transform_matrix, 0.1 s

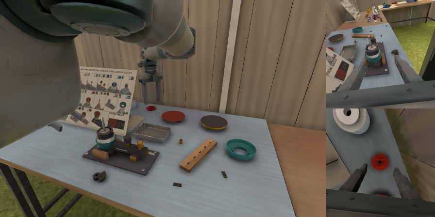R 721 45 57, 0 0 -100, 86 -51 0, 75. L 271 158 130, 0 -92 -40, -100 0 1, 78. Base. Camera -105 -379 431, 83 36 -42, 39 -92 -2
right matrix: 0.514 0.858 0.001 0.721 0.858 -0.514 0.000 0.045 0.000 0.001 -1.000 0.057; gripper: 0.075
left matrix: 0.006 -1.000 -0.004 0.271 -0.403 0.002 -0.915 0.158 0.915 0.007 -0.403 0.130; gripper: 0.078
base: 0.000 0.000 0.000

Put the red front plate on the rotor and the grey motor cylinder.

right matrix: 0.512 0.859 0.004 0.722 0.859 -0.512 -0.001 0.053 0.002 0.004 -1.000 0.042; gripper: 0.077
left matrix: 0.005 -1.000 -0.004 0.271 -0.403 0.002 -0.915 0.158 0.915 0.006 -0.403 0.130
